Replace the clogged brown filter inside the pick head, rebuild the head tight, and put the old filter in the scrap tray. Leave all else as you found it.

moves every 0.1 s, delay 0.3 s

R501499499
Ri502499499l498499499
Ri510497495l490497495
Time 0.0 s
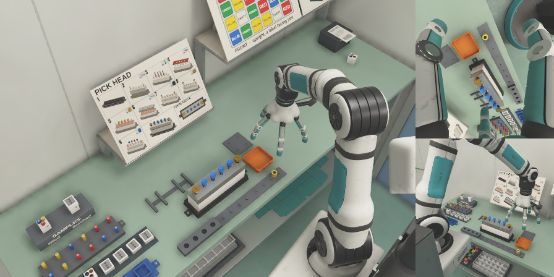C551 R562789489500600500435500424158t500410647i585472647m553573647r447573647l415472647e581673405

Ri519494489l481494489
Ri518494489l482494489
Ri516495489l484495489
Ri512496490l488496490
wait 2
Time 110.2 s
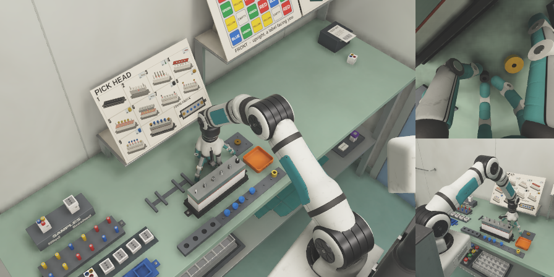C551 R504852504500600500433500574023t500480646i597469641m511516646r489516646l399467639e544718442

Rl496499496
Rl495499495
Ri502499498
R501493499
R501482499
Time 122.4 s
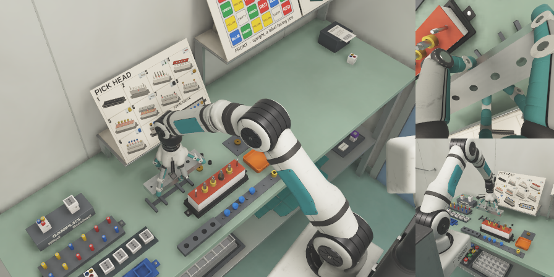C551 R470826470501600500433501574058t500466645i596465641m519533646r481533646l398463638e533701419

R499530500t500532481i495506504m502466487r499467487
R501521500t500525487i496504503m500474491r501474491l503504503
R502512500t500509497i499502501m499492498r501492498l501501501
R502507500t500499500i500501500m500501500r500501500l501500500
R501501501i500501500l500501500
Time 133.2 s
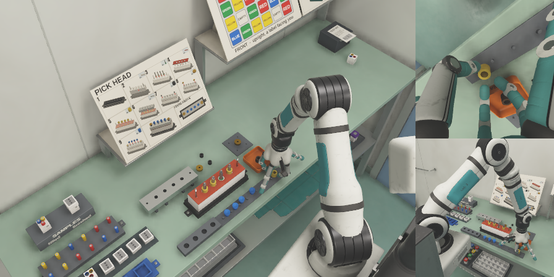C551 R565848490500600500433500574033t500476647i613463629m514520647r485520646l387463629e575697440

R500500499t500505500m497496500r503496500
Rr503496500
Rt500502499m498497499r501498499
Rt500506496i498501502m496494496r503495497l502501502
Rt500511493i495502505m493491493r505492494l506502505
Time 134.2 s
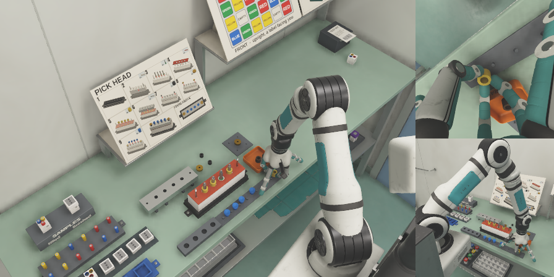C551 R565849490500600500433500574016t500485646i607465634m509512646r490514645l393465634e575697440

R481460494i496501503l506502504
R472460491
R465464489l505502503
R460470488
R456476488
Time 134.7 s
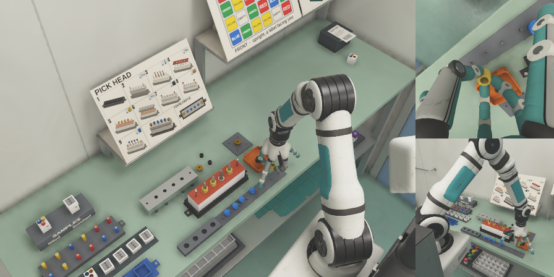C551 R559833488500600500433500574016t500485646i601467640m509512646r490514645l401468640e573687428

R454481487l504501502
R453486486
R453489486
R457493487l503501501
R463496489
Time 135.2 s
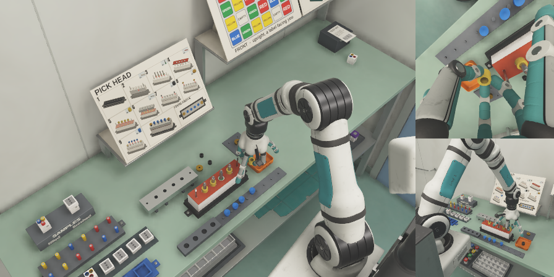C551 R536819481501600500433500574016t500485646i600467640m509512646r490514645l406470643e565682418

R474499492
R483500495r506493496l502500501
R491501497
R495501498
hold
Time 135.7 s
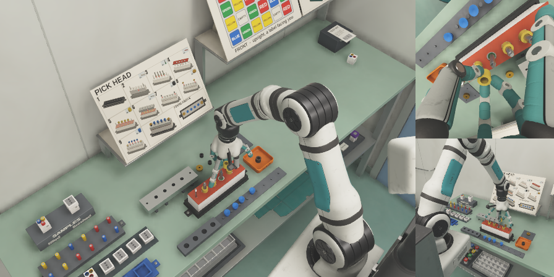C551 R516817476501600500433500574016t500485646i600467640m509512646r490514645l410471645e558683416

hold
hold
hold
R501506500
R501513499
R501514499
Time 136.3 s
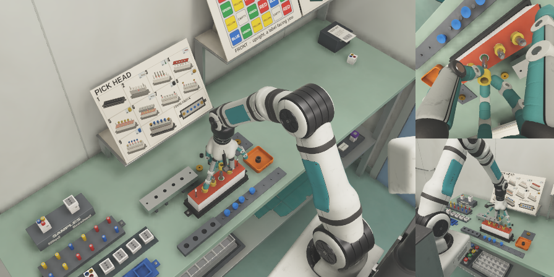C551 R514818475500600500433500574016t500485645i600467640m509512646r490514646l411471645e557684416

R501510499
R501506499
R501504499
R501502500
hold
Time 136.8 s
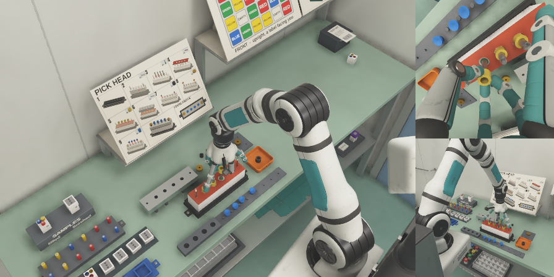C551 R514823475500600500433500574016t500485645i600467640m509512646r490514646l411471645e555686419

hold
hold
R501509499
R501519499
R501520500
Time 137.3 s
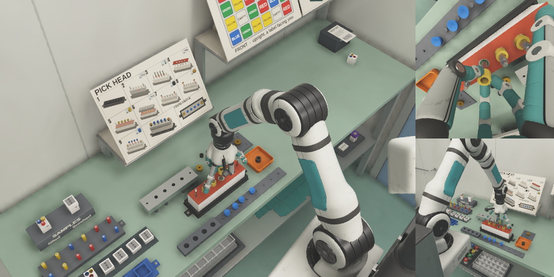C551 R514824475500600500433500574016t500485645i600467640m509512646r490514646l411471645e555687419

R501515500t500508495m495495496r504494496
R501509499t500503499m498498499r501498499
R501506499t500499500m501500500r500501500
hold
Rt500499499m501501500r500501500
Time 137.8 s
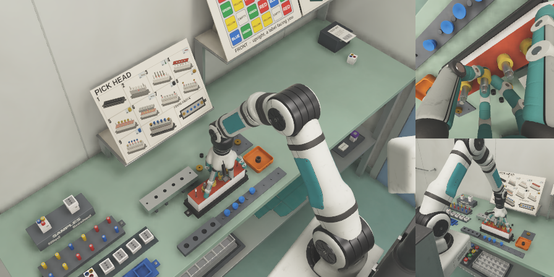C551 R514833475500600500433500574017t500485645i600467640m510513646r490514646l411471645e552691423

Rr499501500
Rt500497500m502503500r498503500
Rt500494500i504499497m503506500r496505500l492498496
Rt500494501i508497493l487496492
Rr498502501l487496492
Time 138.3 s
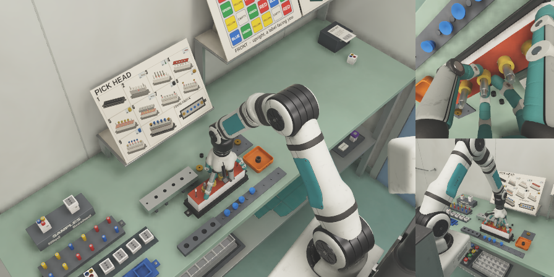C551 R514834475500600500433500574021t500482645i600467640m511514646r489516646l411471645e551691424

R501493499t500497501i506498495m502503501r498502501l487496491
R500482499t500494501i506498495m504505501r497504501l489497492
R491472499t500491500m505507500r495506500l491497493
R476468498t500489500i510497491m507509500r494508500l493498495
R462472496t500489500m507510500r493509500
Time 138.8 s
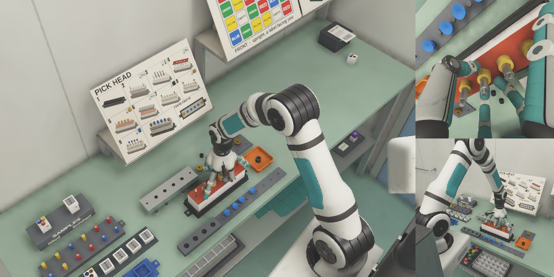C551 R514831475500600500433500574035t500474647i604466637m515520647r485521647l395466635e552690422

R454482495t500489500m507510500r493510500l498499498
R450492495t500489500i504499496m507510500r493510500l499500499
R450501495t500489500i504499497m507510500r493510500
R451510495t500491500m506508500r494508500
R454519495i503499497
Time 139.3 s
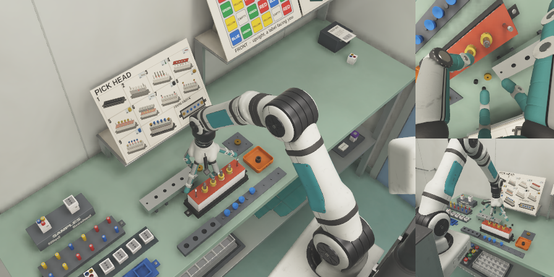C551 R493819473500600500433500574067t500458647i610464631m524533646r476533647l388464630e546690417

R460527496i501500499m502503500
R468535496
R479537497
R491531499
R498519500
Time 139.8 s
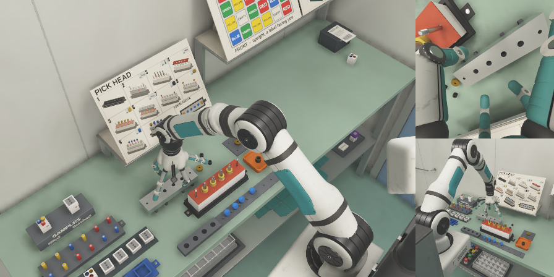C551 R469831470501600500433501574086t500449647i613463629m530541646r470541647l387464629e531704420

R501507500
hold
hold
hold
hold
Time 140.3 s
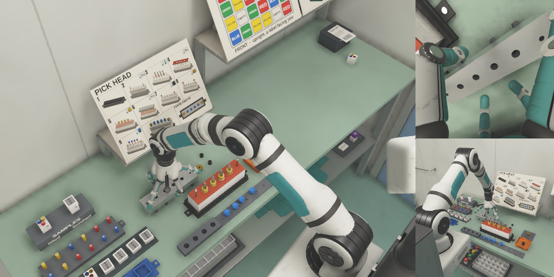C551 R466841470500600500433500574086t500449647i613464629m530541646r470541647l387464629e527711422

R502499501
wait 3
R501505499
R501511499500501500500
R501513499
R501511500t500502500m499499500r501499500
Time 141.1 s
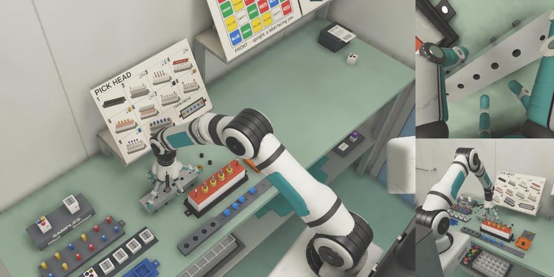C551 R467841470500600500433500574086t500449647i613464629m530541646r470541647l387464629e527711422

R501509500t500505500m497496500r503496500
R502507500t500509500m495493500r505493500
Rt500511500m494491500r507491500
R501500500t500511500m493490500r507490500
Rt500511500m501501500r499500500
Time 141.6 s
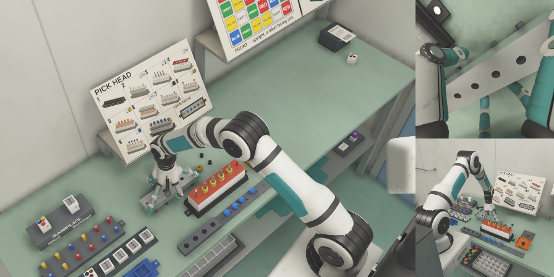C551 R467847470500600500434500575081t500452647i613464629m529540647r471539647l387464629e525715423

Rt500503499i499500501m498497499r502497499
Rt500513494i496501504m492489495r508488495l504501504
Rt500524486i494502505m484477489r516476488l506502505
Rt500532481i494502505m481472485r519471484
Rt500531482i494502505m485473487r516473486l506502505
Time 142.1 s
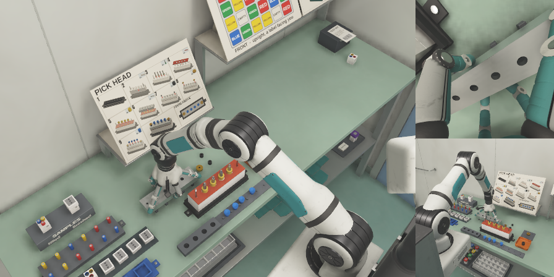C551 R467848470500600500434500575065t500464647i613464629m525535647r476535647l387464629e525715423

Rt500532482i494503505m487471487r515471486l506503505
Ri494503505r513470486l506503505
R501497500t500532482i494503505m489470487r512470486l506503505
hold
R501497499i494504505r511469486l506504505
hold
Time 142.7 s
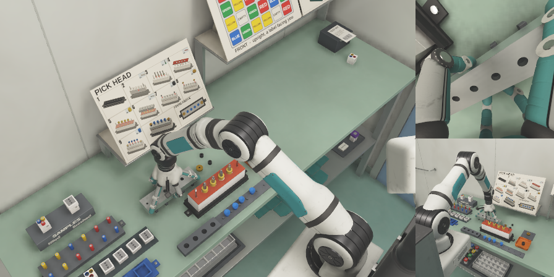C551 R466848470500600500434500575057t500466645i605463635m518533645r482533645l394464635e525715423

Ri494504505m490469486r510469486l506504505
hold
R502493500t500533481m491469486
R502486500i494505504m492469486r509469486
R504475501i495505504l505505504
R508464501
R515454501i494505504m493469486r508468486l505505504
R525451501
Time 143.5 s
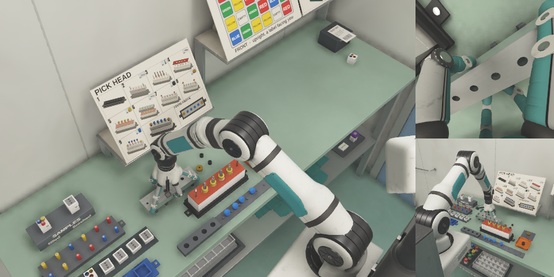C551 R467845469500600500434500575057t500466645i602464637m519533645r481533646l397463637e527712422

R534456502t500534480m494468486r507468486l505505504
R542463502
R547470502i495506504m495468487r506468486
R550477503
R550484503
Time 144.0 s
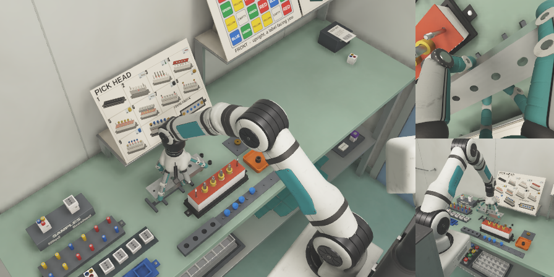C551 R479824470500600500434499575057t500466645i600464638m519533646r481533646l398464637e540694417

R546489502
R537493501i495506504m496468487r505468487l505505504
R526496501
R516498501m497468487r504467487
R509499500
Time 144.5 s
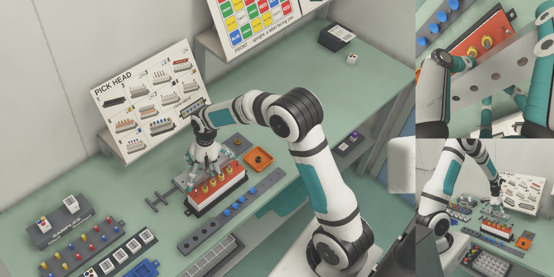C551 R504815472500600500434500575058t500466645i600464638m519533646r481533646l398464637e554684414

R505499499500499500500
Rm498467487r503467487
hold
R501497500
Rm499467487r502467486
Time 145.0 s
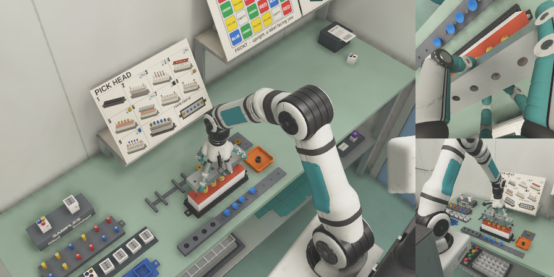C551 R510816472500600500433500574058t500466645i600464638m519533646r481533646l399464638e556683414

hold
hold
R501498499m500467487r501467487
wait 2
Rt500533481m501467487r500467487l505505504
hold
R501497500m502467487r499466487
R501502500
R501506500
R501507500m503466487r498466487
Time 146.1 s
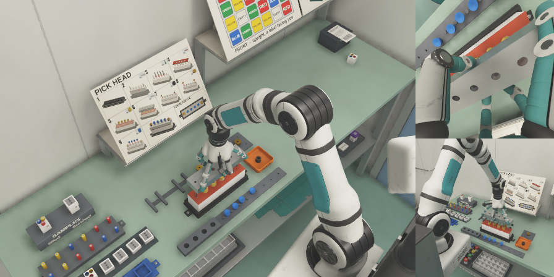C551 R510816472500600500433500574058t500466645i600464638m520533646r480533646l399463638e556683414

R501505500
R502503499
R502501499m504466487r497466487
hold
R501497500
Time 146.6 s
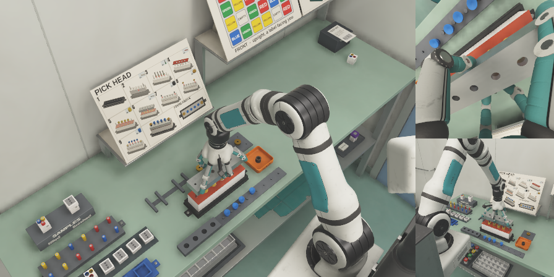C551 R510821472500600500433500574058t500465645i600464638m520532646r480532646l399463638e554685416

hold
hold
R501506499
R501515499
R501520500
R500518500
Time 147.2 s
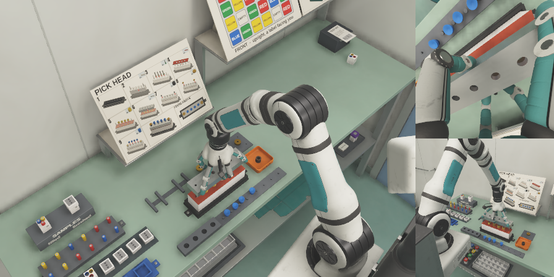C551 R510823472500600500433500574058t500465645i600464638m520532646r480532646l399463638e554686417

R501510499t500532482m505467487l505506504
hold
hold
Rt500534481l505506504
R501497500
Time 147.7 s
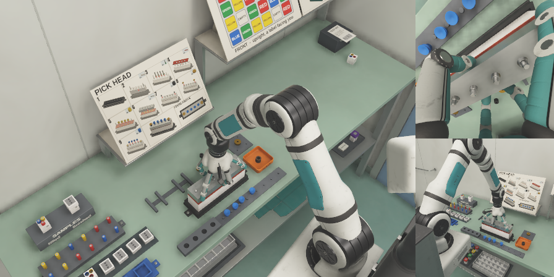C551 R510831472500600500433500574058t500465645i600463638m520532646r480532646l399463638e551690421

R501501500t500518493i497503502m500482495r501482495l503503502
R501504500t500500499i500500501m500499500r500499500l499500500
R501503500t500499500i500501500m501500500r499500500l499500500
Ri500501500m501501500r499501500l500501500
R501501499t500501500i502501499r498500500l499501499
Rt500500499i500501500m502500500r498500500
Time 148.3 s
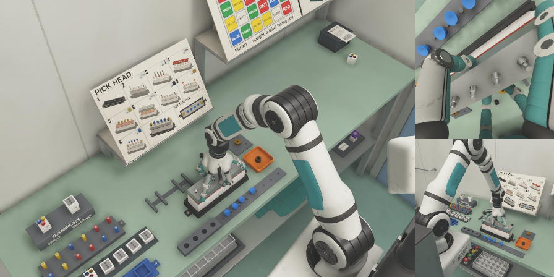C551 R510833472500600500433500574060t500463646i600462638m520533646r481533646l398462637e550691422

Rt500495500i500502500m504503500r496503500l500502500
Rt500489500i506502497m508506500r492506500l496502498
Rt500486501i510501494m511509500r490509500l491502494
Rt500490501i511502493m507505500r493505500l490502493
Ri506503495m503502500r497502500l490502492
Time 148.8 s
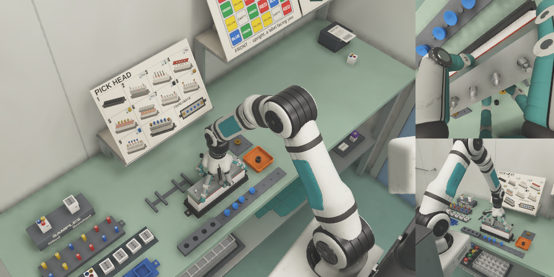C551 R510833472500600500433500574067t500460645i601462637m523536646r477536646l398462636e550691422

R501493501i505503497
R500483502i506501495l495501496
R498472507t500503500i502499498m498497500r502497500l500499500
R496463515t500507500i499498500m496495500r504495500l502499502
R493463526t500510500m494492500r506492500
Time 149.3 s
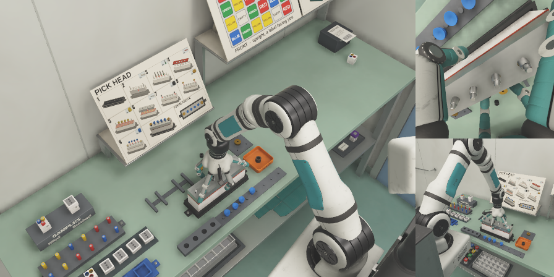C551 R510831472500600500433500574087t500448646i613465630m530542646r470542647l385465627e551689420

R489471536t500511500i499499501m493491500r507491500
R487484542t500511500m493491500r507490500
R485497545t500512500m493491500r507490500
R486509544t500512500m493491500r507490500
R487520541500500500500t500512500m493490500r507490500
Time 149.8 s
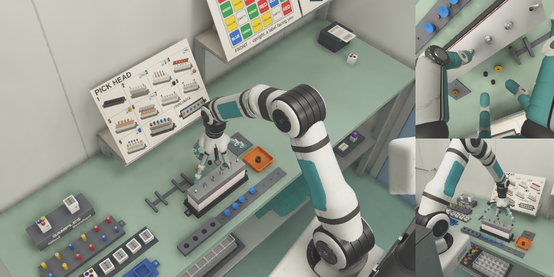C551 R505815485500600500433500574066t500460647i614463628m524533646r476533647l387464629e552690422

R489530535t500510500m493490500r507491500
R492537528t500505500m497496500r503495500
R494542521t500503500m497496500r503496500
R496545514t500504498m498497498r502497498l501500501
R498541507t500511495i497501503m494492496r506492496l504501504
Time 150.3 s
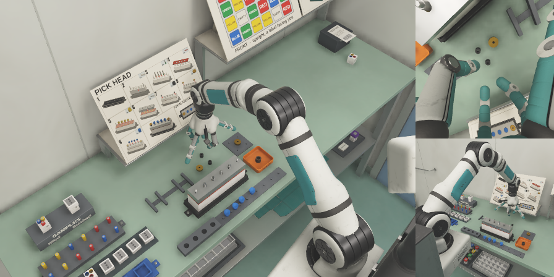C551 R498825507500600499433501574033t500477647i613463629m514520647r486520647l387464629e545709437

R499531502t500501500i499500500m500499500r501499500l501500500
R500518500t500504498i499500501m498496498r503496498l501500501
R500507499t500494503i502499498m502502502r498503502l498499498
Rl496499496
R501499499l498499498
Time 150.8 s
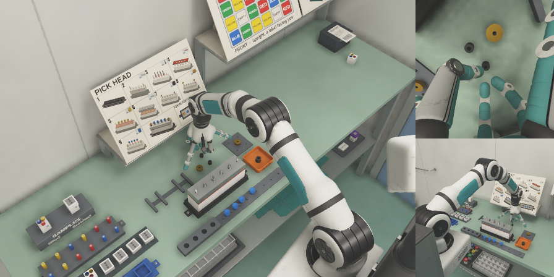C551 R496845513500600499433501574019t500483644i611464631m511515645r490514645l389464631e542724444

Ri501500499
Rl499499498
Rl499500499
R500501499l499500499
R500506500
R500510500l497499497
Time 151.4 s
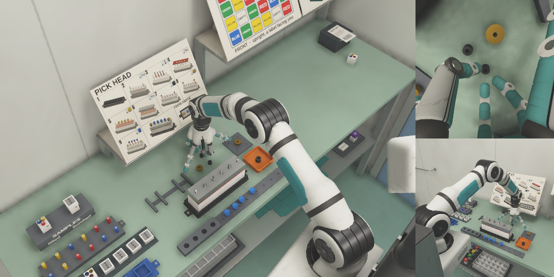C551 R496846513500600500433500574025t500479647i613463629m512516646r488516646l389464630e542724444

R500509500
R500507499t500504500m498498500r502497500l498499498
R501506499t500505500m497497500r503496500
R501504499t500505500
Rt500505500m497496500r503496500
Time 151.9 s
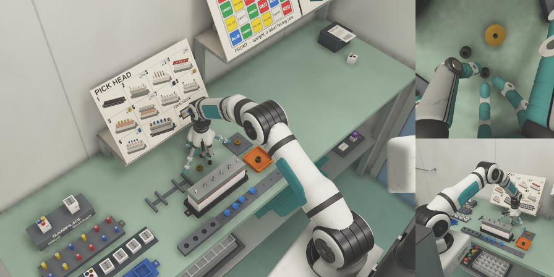C551 R495850513500600500433500574025t500479647i613463629m512516646r488516647l389464631e541727445

Rt500504500m498496500r502497500
Rt500502499m499499499r501498499
Rt500506496i497501503m497496497r503495497l501500500
Rt500510494i494502505m495494495r505493495l504501503
Rt500510494i494502505m495493496r506492495l507502506
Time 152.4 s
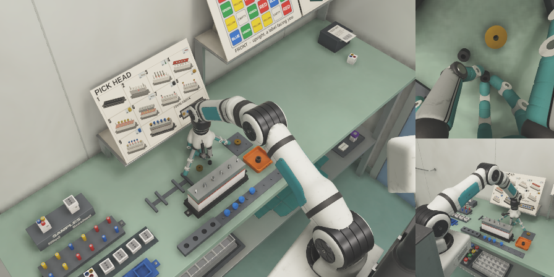C551 R495852513500600500433500574014t500485647i613463629m509512647r491512647l389464630e541728445

R501495500t500506497i494502505m497495498r504495497l506502505
R501488499i494502505l504502503
R503477498i494502505m497495497l503501502
R505466496i494502504
R511458492i494502504
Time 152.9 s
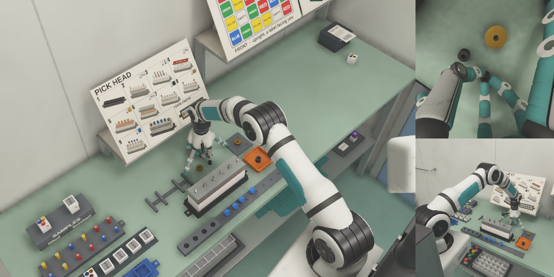C551 R496851513500600500433500574012t500487646i606465635m508512646r492511646l397466638e541726444

R517455487i494502504l498500499
R524456483i494502504
R530461478t500508496m496494496r504494496
R535468474t500509495r505493496
R539475471i499500500m496493496r505493495
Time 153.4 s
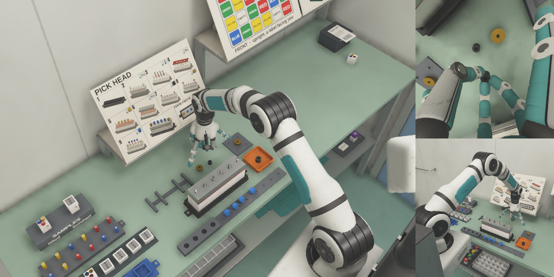C551 R501831509500600500433500574012t500486646i598468641m508512646r492511646l402468642e548707437

R539483471
R537489473i499500500
R530494478t500508496i498501501m496495497r503495497
R521498484t500506497i497501502m497496498r502497498
R513501490i497501501
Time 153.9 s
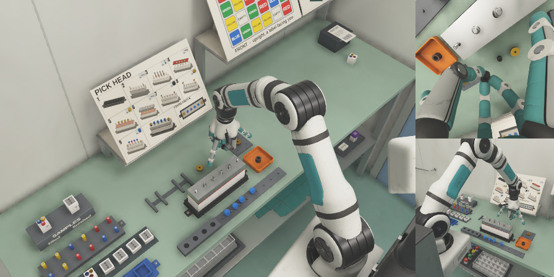C551 R520818495499600500433499574011t500487646i594469643m508511646r493510646l400468640e560688425

R508502495
R505501497m497495497
Ri499500500
hold
hold
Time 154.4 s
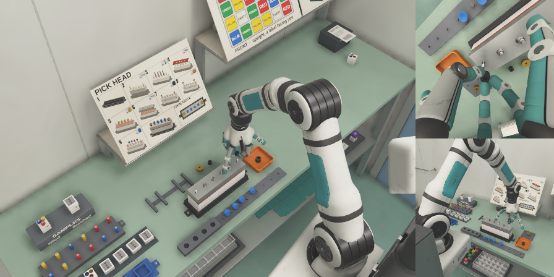C551 R529817489500600500433500574012t500487646i590471645m508512646r492511646l400468640e563685422

R501504500
R502508500
R502509500
R501507499
R501505499
